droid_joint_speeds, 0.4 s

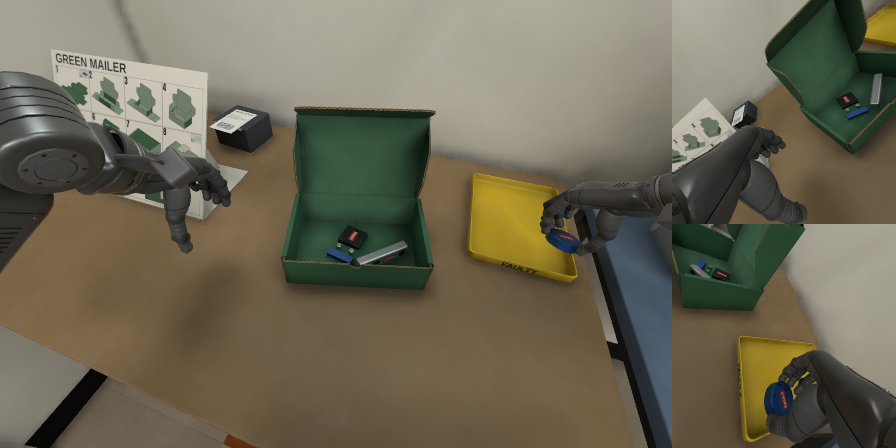R joints 67 78 -51 96 94 -62 -17, 513 -409 858, 0 0 -100, 86 52 0, 46, tips 16 15 124, 21 75 126, 4 77 125, -12 70 122, -27 72 109. L joints 72 47 -36 124 62 -102 41, 473 195 943, 0 0 -100, -97 26 0, 83, tips 15 2 124, 21 -96 125, 4 -96 125, -12 -97 121, -28 -97 106. Torso joints 180. Base. Head 0 37. Camera 163 -1 1261, 69 0 -73, 0 -100 0

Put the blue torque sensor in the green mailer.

[0.02, 0.00, 0.02, 0.00, 0.00, -0.04, 0.01, 0.68, 0.000, 0.000, 0.000, 0.000, 0.000, 0.000, 0.002, -0.002, -0.002, 0.000, 0.000, 0.000, 0.000, -0.003, 0.000, 0.00, 0.00, 0.00, 0.00, 0.00, 0.00, 0.00, 0.13, 0.000, 0.000, 0.000, 0.000, 0.000, 0.000, 0.000, 0.000, 0.000, 0.000, 0.000, 0.000, 0.000, 0.000, 0.000, 0.000, 0.000, 0.000, 0.000, 0.00, 0.00]
